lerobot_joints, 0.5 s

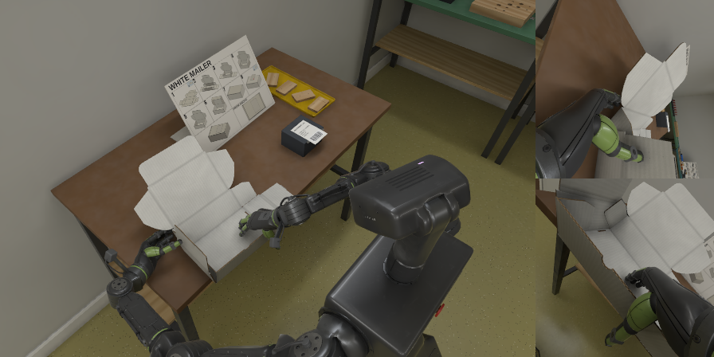R joints 51 33 -72 117 26 -80 60, 446 -49 874, 3 0 -100, 96 29 3, 96, tips 14 -17 121, 21 106 124, 4 109 125, -13 106 122, -28 104 102. L joints 52 28 -44 42 127 -65 23, 616 142 941, -21 -98 5, -84 21 50, 96, tips 16 11 122, 21 -106 124, 4 -106 125, -13 -107 122, -28 -104 102. Torso joints 438. Base. Camera -44 455 1984, 44 -49 -76, -75 -66 0
{"right_j1.pos": 51.4, "right_j2.pos": 32.8, "right_j3.pos": -72.3, "right_j4.pos": 117.3, "right_j5.pos": 25.6, "right_j6.pos": -79.7, "right_j7.pos": 59.9, "right_grip.pos": 100, "right_thumb_x.pos": 14.4, "right_thumb_y.pos": -16.7, "right_thumb_z.pos": 121.1, "right_index_x.pos": 21.0, "right_index_y.pos": 106.0, "right_index_z.pos": 123.9, "right_middle_x.pos": 4.2, "right_middle_y.pos": 108.6, "right_middle_z.pos": 124.6, "right_ring_x.pos": -12.6, "right_ring_y.pos": 106.5, "right_ring_z.pos": 122.0, "right_little_x.pos": -28.4, "right_little_y.pos": 104.0, "right_little_z.pos": 102.5, "left_j1.pos": 51.7, "left_j2.pos": 28.2, "left_j3.pos": -43.5, "left_j4.pos": 42.4, "left_j5.pos": 127.2, "left_j6.pos": -64.6, "left_j7.pos": 23.2, "left_grip.pos": 100, "left_thumb_x.pos": 15.7, "left_thumb_y.pos": 10.6, "left_thumb_z.pos": 122.1, "left_index_x.pos": 20.9, "left_index_y.pos": -106.0, "left_index_z.pos": 124.1, "left_middle_x.pos": 4.1, "left_middle_y.pos": -106.0, "left_middle_z.pos": 125.3, "left_ring_x.pos": -12.6, "left_ring_y.pos": -107.1, "left_ring_z.pos": 121.9, "left_little_x.pos": -28.2, "left_little_y.pos": -104.4, "left_little_z.pos": 102.1, "t1.pos": 437.9, "forward.pos": 0.0, "left.pos": 0.0, "turn_left.pos": 0.0}

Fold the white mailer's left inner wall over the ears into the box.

{"right_j1.pos": 51.4, "right_j2.pos": 32.5, "right_j3.pos": -72.5, "right_j4.pos": 115.5, "right_j5.pos": 28.8, "right_j6.pos": -79.4, "right_j7.pos": 58.6, "right_grip.pos": 89, "right_thumb_x.pos": 15.0, "right_thumb_y.pos": -4.7, "right_thumb_z.pos": 124.8, "right_index_x.pos": 21.0, "right_index_y.pos": 103.0, "right_index_z.pos": 124.9, "right_middle_x.pos": 6.4, "right_middle_y.pos": 88.1, "right_middle_z.pos": 126.6, "right_ring_x.pos": -12.6, "right_ring_y.pos": 104.5, "right_ring_z.pos": 122.0, "right_little_x.pos": -28.1, "right_little_y.pos": 103.6, "right_little_z.pos": 102.8, "left_j1.pos": 54.7, "left_j2.pos": 26.8, "left_j3.pos": -45.3, "left_j4.pos": 38.9, "left_j5.pos": 125.6, "left_j6.pos": -72.8, "left_j7.pos": 21.1, "left_grip.pos": 89, "left_thumb_x.pos": 14.6, "left_thumb_y.pos": 2.1, "left_thumb_z.pos": 124.0, "left_index_x.pos": 20.9, "left_index_y.pos": -102.0, "left_index_z.pos": 125.1, "left_middle_x.pos": 4.1, "left_middle_y.pos": -92.3, "left_middle_z.pos": 125.3, "left_ring_x.pos": -12.6, "left_ring_y.pos": -93.5, "left_ring_z.pos": 121.9, "left_little_x.pos": -27.7, "left_little_y.pos": -95.3, "left_little_z.pos": 106.8, "t1.pos": 437.6, "forward.pos": 0.0, "left.pos": 0.0, "turn_left.pos": 0.0}
